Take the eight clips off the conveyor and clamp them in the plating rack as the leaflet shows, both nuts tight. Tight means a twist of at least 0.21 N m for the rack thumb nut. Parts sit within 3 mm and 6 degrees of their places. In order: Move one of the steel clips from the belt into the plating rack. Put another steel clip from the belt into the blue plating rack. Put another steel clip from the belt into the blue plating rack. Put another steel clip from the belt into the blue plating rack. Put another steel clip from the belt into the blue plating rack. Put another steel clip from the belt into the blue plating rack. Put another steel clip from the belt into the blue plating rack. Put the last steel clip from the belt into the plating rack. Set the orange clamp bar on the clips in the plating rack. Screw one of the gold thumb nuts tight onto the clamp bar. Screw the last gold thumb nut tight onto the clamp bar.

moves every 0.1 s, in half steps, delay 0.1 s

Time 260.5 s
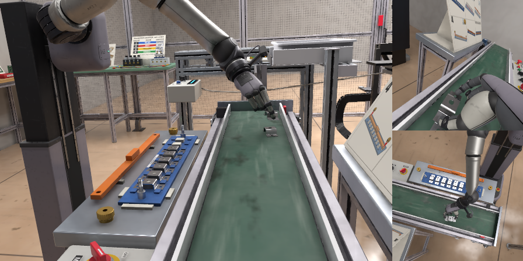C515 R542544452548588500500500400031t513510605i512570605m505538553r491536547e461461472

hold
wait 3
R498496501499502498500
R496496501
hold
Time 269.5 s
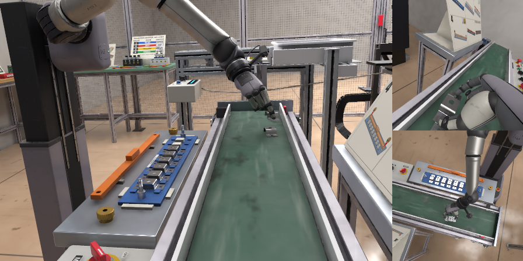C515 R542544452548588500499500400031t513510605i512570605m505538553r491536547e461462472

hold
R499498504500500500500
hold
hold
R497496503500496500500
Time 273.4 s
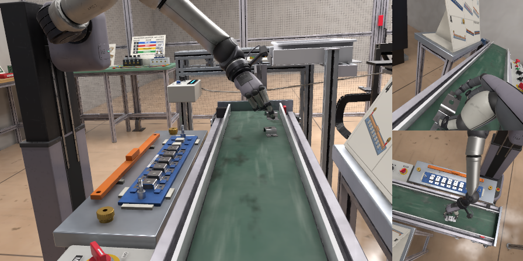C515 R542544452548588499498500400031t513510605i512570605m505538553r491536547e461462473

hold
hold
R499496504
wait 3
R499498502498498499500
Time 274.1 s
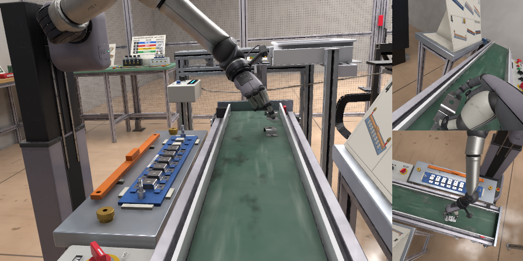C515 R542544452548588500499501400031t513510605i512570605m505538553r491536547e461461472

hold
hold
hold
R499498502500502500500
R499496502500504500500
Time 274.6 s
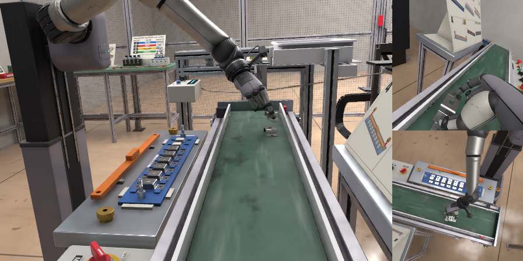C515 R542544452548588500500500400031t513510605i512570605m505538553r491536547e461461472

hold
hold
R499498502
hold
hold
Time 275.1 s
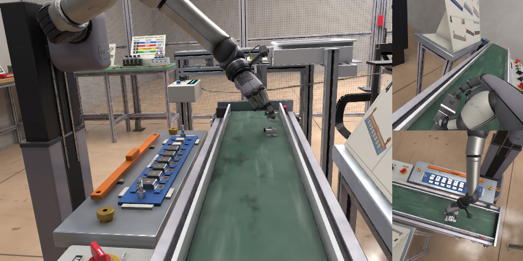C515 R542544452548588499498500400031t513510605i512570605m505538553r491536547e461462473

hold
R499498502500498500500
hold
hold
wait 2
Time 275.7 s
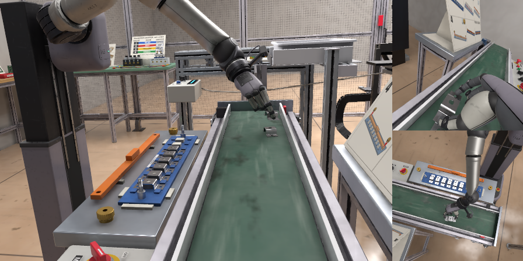C515 R542544452548588500499500400031t513510605i512570605m505538553r491536547e461462473

R497496503
hold
hold
R499498502
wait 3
R499498502500498500500
hold
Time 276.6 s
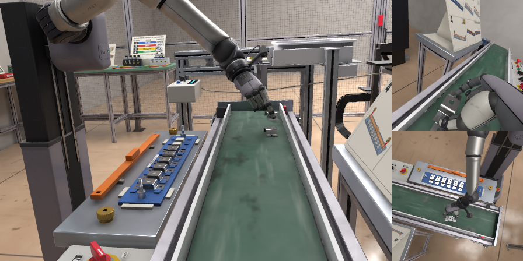C515 R542544452548588500499500400031t513510605i512570605m505538553r491536547e461461472

hold
hold
R499496502
hold
R497496503
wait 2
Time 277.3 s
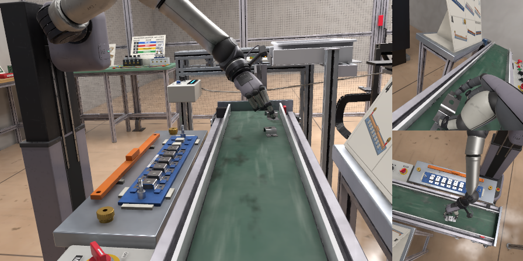C515 R542544452548588500500500400031t513510605i512570605m505538553r491536547e461461472

hold
hold
R501498502500502500500
hold
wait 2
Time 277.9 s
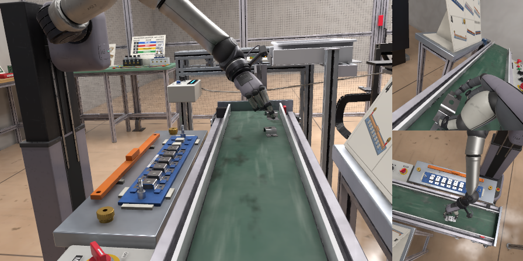C515 R542544452548588500499500400031t513510605i512570605m505538553r491536547e461461472

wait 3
R499496502498498501500
hold
hold
R497498503
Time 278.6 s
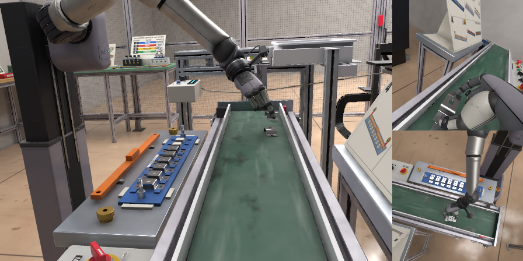C515 R542544452548588500500499400031t513510605i512570605m505538553r491536547e461461472

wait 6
R499496502500498500500
R501496502502496499500
hold
R499498502
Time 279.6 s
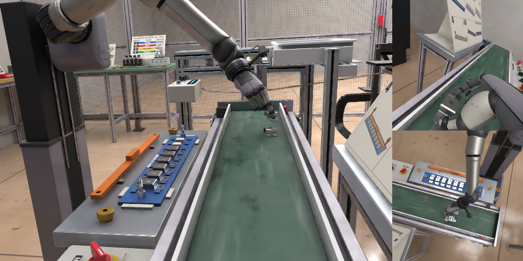C515 R542544452548588500501500400031t513510605i512570605m505538553r491536547e461461472

hold
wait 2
R499498502498502499500
R499498502498506499500
hold
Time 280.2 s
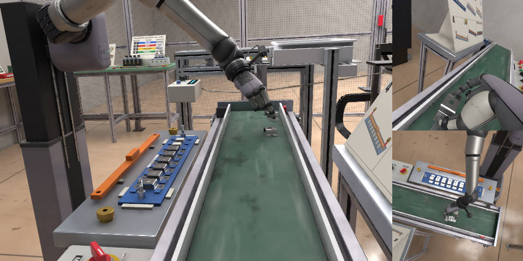C515 R542544452548588501502500400031t513510605i512570605m505538553r491536547e460461472

hold
hold
hold
R499496502500498500500
hold
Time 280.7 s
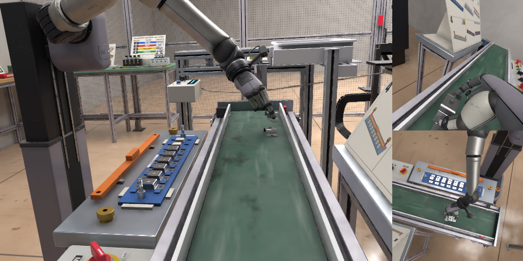C515 R542544452548588499499499400031t513510605i512570605m505538553r491536547e461462473

hold
hold
R499498502500498500500
R499498502500496500500
hold
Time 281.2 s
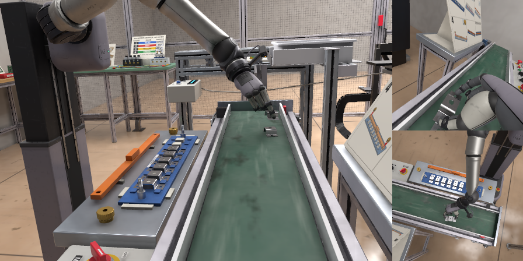C515 R542544452548588500501500400031t513510605i512570605m505538553r491536547e461461472

R497498503
hold
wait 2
R499494502500502500500
R499492502500504500500
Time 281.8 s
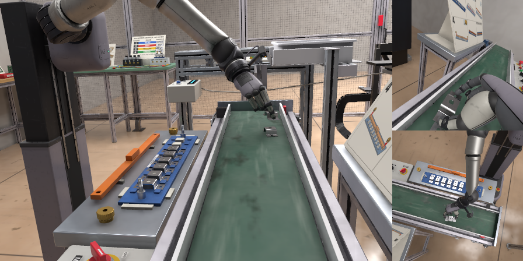C515 R542544453548588501502500400031t513510605i512570605m505538553r491536547e461461472

R499494502500506500500
R499500502500506500500
hold
hold
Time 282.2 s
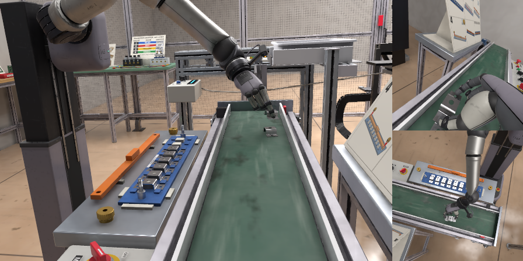C515 R542544452548588499499500400031t513510605i512570605m505538553r491536547e461461473

hold
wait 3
R499498502500498500500
hold
hold
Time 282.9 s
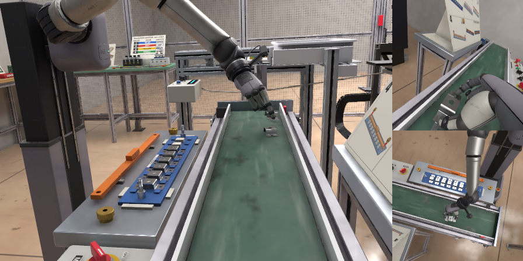C515 R542544452548588499498500400031t513510605i512570605m505538553r491536547e461462473

hold
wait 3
R498496501500502500500
hold
hold
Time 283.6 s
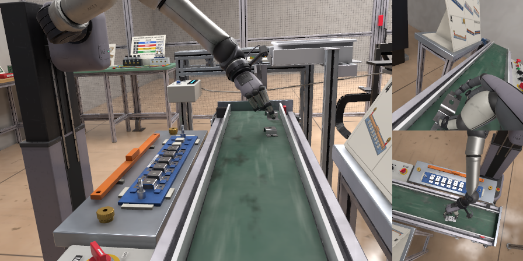C515 R542544452548588499498500400031t513510605i512570605m505538553r491536547e461462472

hold
hold
R499498502498498501500
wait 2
R497498505
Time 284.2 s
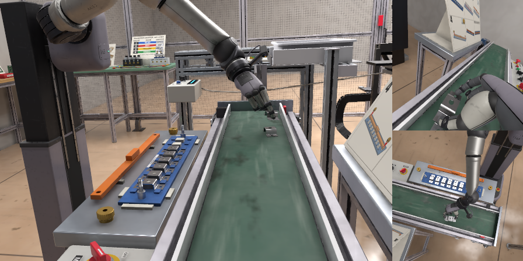C515 R542544452548588499499500400031t513510605i512570605m505538553r491536547e461462473

hold
hold
hold
R499498502499500498500
hold
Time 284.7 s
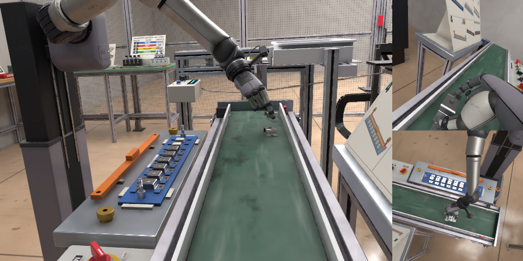C515 R542544452548588499499500400031t513510605i512570605m505538553r491536547e461462473

hold
hold
R499496502502498499500
hold
hold
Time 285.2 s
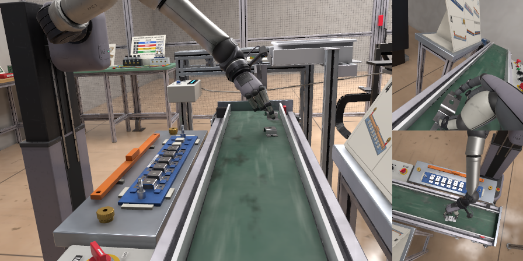C515 R542544452548588499499500400031t513510605i512570605m505538553r491536547e461461473

hold
R499498502498498501500
R499498502498496501500
hold
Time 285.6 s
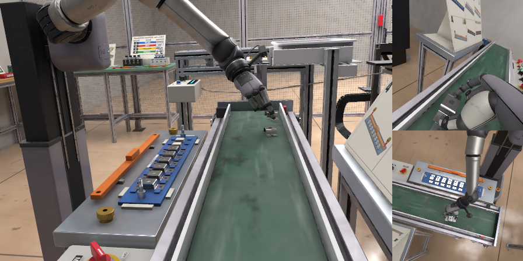C515 R542544452548588500500500400031t513510605i512570605m505538553r491536547e461461472

R499496502500498500500
hold
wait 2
R499498502500502500500
R499498502500504500500
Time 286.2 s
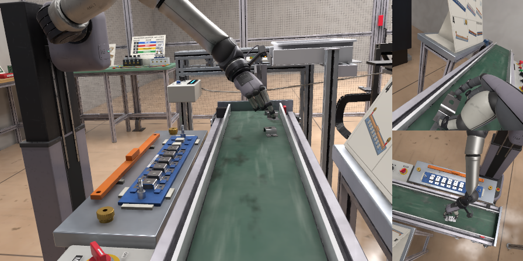C515 R542544452548588501502500400031t513510605i512570605m505538553r491536547e460461472

hold
hold
hold
hold
hold
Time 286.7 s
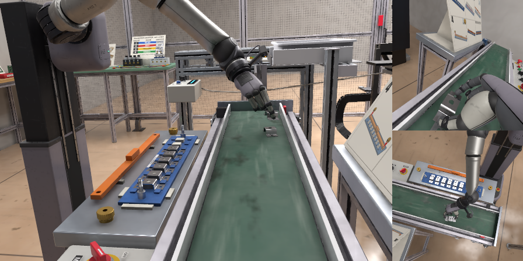C515 R542544452548588500500500400031t513510605i512570605m505538553r491536547e461461472

hold
R498498501498502501500
R498498501498504501500
hold
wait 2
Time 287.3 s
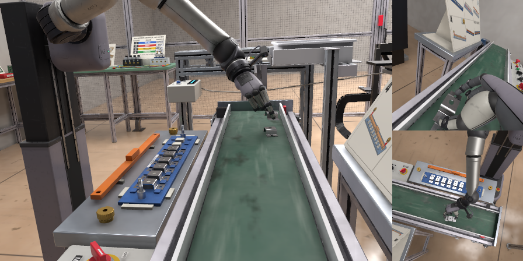C515 R542544452548588499498499400031t513510605i512570605m505538553r491536547e461462473

hold
R497496503499498498500
hold
hold
hold
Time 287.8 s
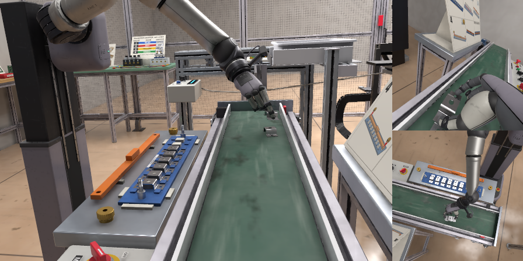C515 R542544452548588499499499400031t513510605i512570605m505538553r491536547e461461473

hold
R501498504502498499500
hold
hold
hold
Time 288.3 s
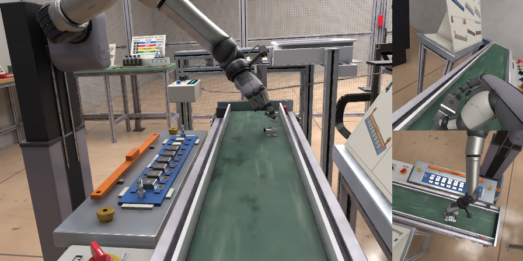C515 R542544452548587500500500400031t513510605i512570605m505538553r491536547e461461472

hold
R497496503499502502500
hold
hold
hold
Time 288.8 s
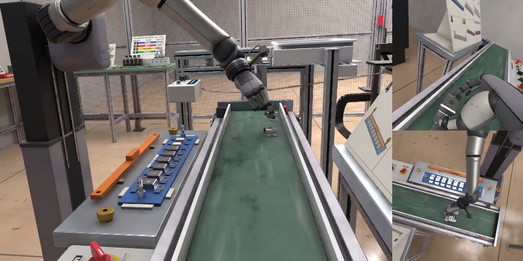C515 R542544452547588500499500400031t513510605i512570605m505538553r491536547e461461472

R499498502
R499498502499500498500
hold
R499498502
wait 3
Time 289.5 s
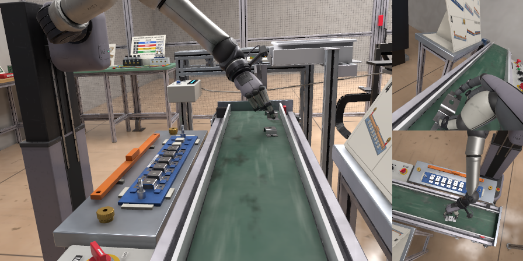C515 R542544452548588499499500400031t513510605i512570605m505538553r491536547e461461473

R498498501500498500500
hold
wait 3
R497496505500498500500
hold
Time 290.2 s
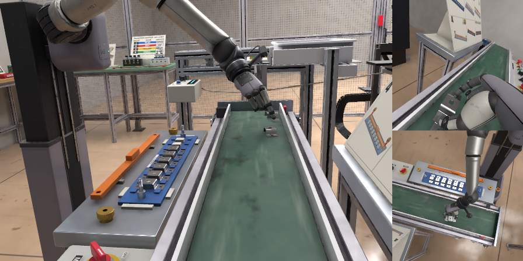C515 R542544452548588500500500400031t513510605i512570605m505538553r491536547e461461472

hold
hold
R499498502500504500500
R501498502500506500500
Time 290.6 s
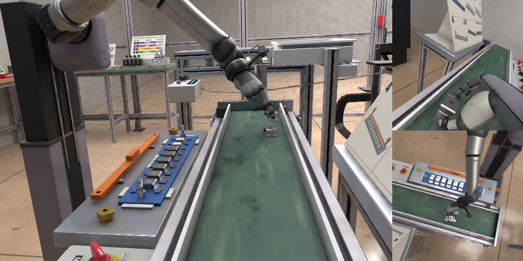C515 R542544452548588500501500400031t513510605i512570605m505538553r491536547e461461472

hold
R499498502
hold
hold
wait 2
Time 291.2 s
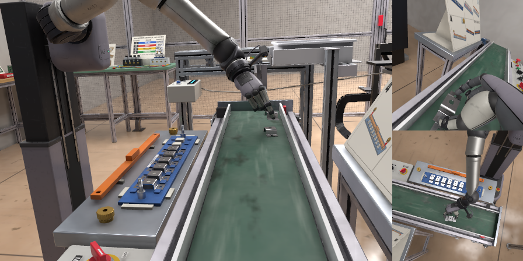C515 R542544452548588499498500400031t513510605i512570605m505538553r491536547e461462473

R499496502498498501500
hold
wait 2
R499498502
R498498501501498498500
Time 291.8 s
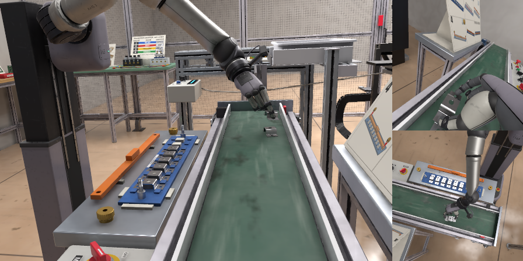C515 R542544452548588499499499400031t513510605i512570605m505538553r491536547e461461473

hold
hold
hold
R499498504498502501500
hold
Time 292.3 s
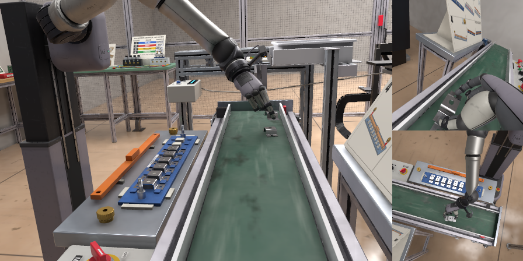C515 R542544452548587500500500400031t513510605i512570605m505538553r491536547e461461472

hold
hold
hold
R497494503500498500500
R499492502500494500500
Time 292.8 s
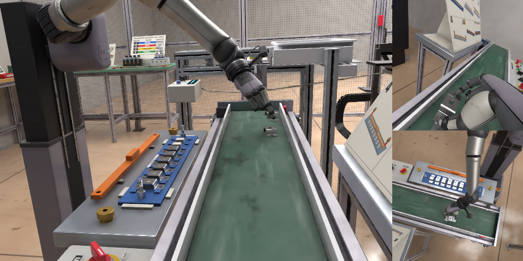C515 R542544452548588499499499400031t513510605i512570605m505538553r491536547e461462473

R499494502500492500500
R499498502
R499500502500496500500
hold
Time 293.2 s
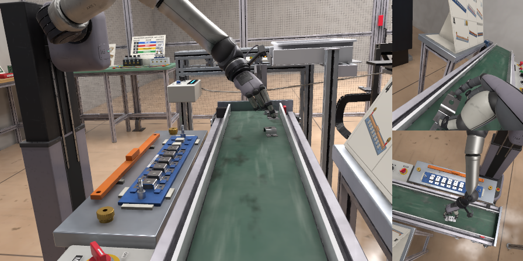C515 R542544452548588501503500400031t513510605i512570605m505538553r491536547e460461472

hold
hold
R497496503500504500500
R497494503500506500500
R499496504500508500500
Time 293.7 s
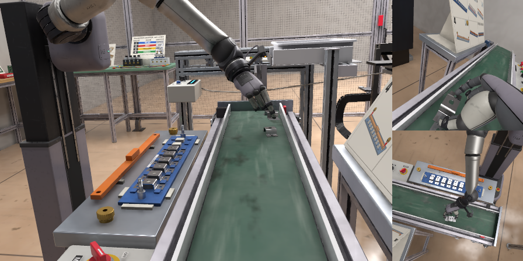C515 R542544452548588501503500400031t513510605i512570605m505538553r491536547e460461472

R499500502500506500500
R499502502500504500500
hold
hold
